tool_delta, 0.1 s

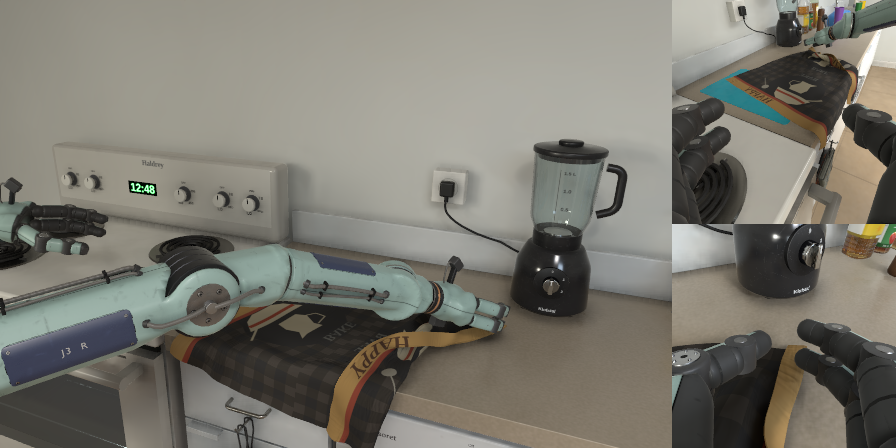R 314 511 976, 75 40 52, 57 0 -82, 22, tips 0 -23 176, 15 21 178, -15 22 178. L -490 367 997, 95 27 16, 16 0 -99, 110, tips 0 67 177, 15 -65 178, -15 -65 178. Camera 569, 0 32 95, 100 -1 0

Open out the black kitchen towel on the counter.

R500500500500500500508t500496500i500505500m500504500 L500500500500500500501t500500500i500500500m500500500
